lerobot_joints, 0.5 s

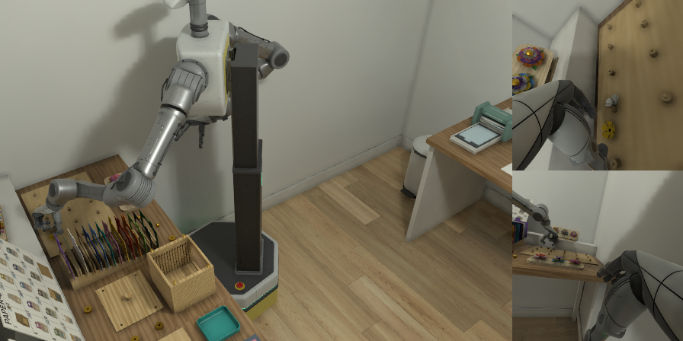R joints -55 37 -25 134 106 -6 -76, 162 -140 58, 32 54 -78, 87 16 47, 104, tips 9 -10 133, 25 112 135, 6 113 135, -11 113 131. L joints 21 59 -50 95 28 -43 25, 600 437 33, 0 28 -96, -93 37 10, 29, tips 15 -19 122, 17 -82 124, 7 -47 80, -11 -43 72. Torso joints 868. Base. Camera -226 1709 1349, 3 -79 -62, -100 -4 0
{"right_j1.pos": -54.9, "right_j2.pos": 36.8, "right_j3.pos": -25.4, "right_j4.pos": 134.0, "right_j5.pos": 105.6, "right_j6.pos": -5.6, "right_j7.pos": -76.2, "right_grip.pos": 100, "right_thumb_x.pos": 8.8, "right_thumb_y.pos": -10.0, "right_thumb_z.pos": 133.1, "right_index_x.pos": 24.9, "right_index_y.pos": 112.3, "right_index_z.pos": 134.9, "right_middle_x.pos": 6.5, "right_middle_y.pos": 112.7, "right_middle_z.pos": 135.3, "right_ring_x.pos": -11.4, "right_ring_y.pos": 113.2, "right_ring_z.pos": 131.3, "left_j1.pos": 20.5, "left_j2.pos": 58.8, "left_j3.pos": -50.3, "left_j4.pos": 94.5, "left_j5.pos": 28.1, "left_j6.pos": -43.0, "left_j7.pos": 25.3, "left_grip.pos": 28, "left_thumb_x.pos": 14.6, "left_thumb_y.pos": -19.2, "left_thumb_z.pos": 122.0, "left_index_x.pos": 16.6, "left_index_y.pos": -81.9, "left_index_z.pos": 123.8, "left_middle_x.pos": 6.9, "left_middle_y.pos": -47.1, "left_middle_z.pos": 80.0, "left_ring_x.pos": -10.6, "left_ring_y.pos": -43.4, "left_ring_z.pos": 71.5, "t1.pos": 868.2, "forward.pos": 0.0, "left.pos": 0.0, "turn_left.pos": 0.0}

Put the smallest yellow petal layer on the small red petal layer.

{"right_j1.pos": -54.9, "right_j2.pos": 36.8, "right_j3.pos": -25.3, "right_j4.pos": 134.0, "right_j5.pos": 105.6, "right_j6.pos": -5.6, "right_j7.pos": -76.2, "right_grip.pos": 100, "right_thumb_x.pos": 8.8, "right_thumb_y.pos": -9.9, "right_thumb_z.pos": 133.1, "right_index_x.pos": 24.9, "right_index_y.pos": 112.2, "right_index_z.pos": 134.9, "right_middle_x.pos": 6.5, "right_middle_y.pos": 112.7, "right_middle_z.pos": 135.4, "right_ring_x.pos": -11.4, "right_ring_y.pos": 113.1, "right_ring_z.pos": 131.4, "left_j1.pos": 20.4, "left_j2.pos": 56.9, "left_j3.pos": -51.0, "left_j4.pos": 91.2, "left_j5.pos": 27.2, "left_j6.pos": -40.3, "left_j7.pos": 23.9, "left_grip.pos": 21, "left_thumb_x.pos": 15.0, "left_thumb_y.pos": -23.7, "left_thumb_z.pos": 122.0, "left_index_x.pos": 17.1, "left_index_y.pos": -77.2, "left_index_z.pos": 123.8, "left_middle_x.pos": 6.9, "left_middle_y.pos": -47.1, "left_middle_z.pos": 80.1, "left_ring_x.pos": -10.6, "left_ring_y.pos": -43.3, "left_ring_z.pos": 70.5, "t1.pos": 868.2, "forward.pos": 0.0, "left.pos": 0.0, "turn_left.pos": 0.0}
